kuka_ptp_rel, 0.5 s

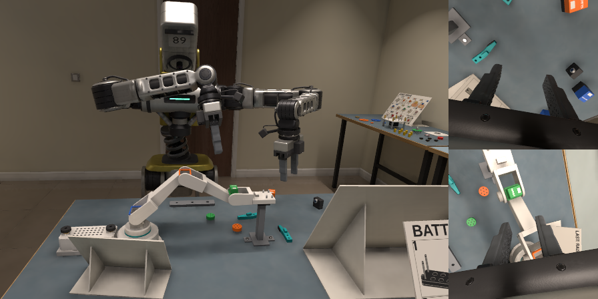R joints 96 0 -78 85 -108 91 -4, 470 106 274, 40 14 -90, 92 -9 39, 35. L joints 98 71 -98 111 -92 93 -98, 399 350 169, 0 11 -99, -68 73 8, 59. Torso joints 473. Base. Camera 1268 3 513, -95 14 -28, 14 99 4

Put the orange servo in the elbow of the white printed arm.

R: PTP_REL {A1 0.75, A2 0.14, A3 -0.22, A4 1.50, A5 -0.66, A6 0.86, A7 1.36}
L: PTP_REL {A1 -8.41, A2 18.99, A3 -2.85, A4 21.11, A5 -6.45, A6 -10.02, A7 25.58}
